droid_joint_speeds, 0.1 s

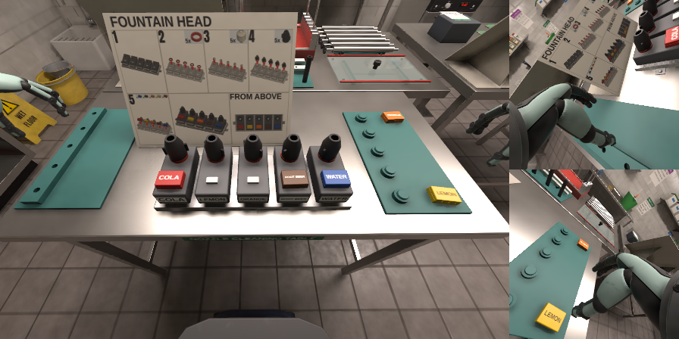R joints 58 125 -41 123 105 -60 66, 472 -427 143, 0 -1 -100, 97 -25 0, 69, tips 13 -2 104, 18 80 105, 4 80 105. L joints 39 99 -7 95 136 -79 2, 526 415 153, 0 0 -100, -82 58 0, 63, tips 13 -1 105, 18 -77 106, 4 -77 105. Torso joints 131. Base. Head 0 37. Camera 224 0 405, 59 0 -81, -1 -100 0

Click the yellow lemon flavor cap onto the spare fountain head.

[0.00, 0.26, -0.48, 0.31, -0.36, 0.69, -0.22, 0.22, 0.000, 0.045, 0.000, 0.000, -0.035, 0.000, 0.000, -0.039, 0.000, -0.01, 0.01, 0.01, 0.00, 0.00, 0.01, 0.00, 0.22, 0.000, 0.000, 0.000, 0.000, 0.000, 0.000, 0.000, 0.000, 0.000, 0.000, 0.000, 0.000, 0.00, 0.00, 0.00]
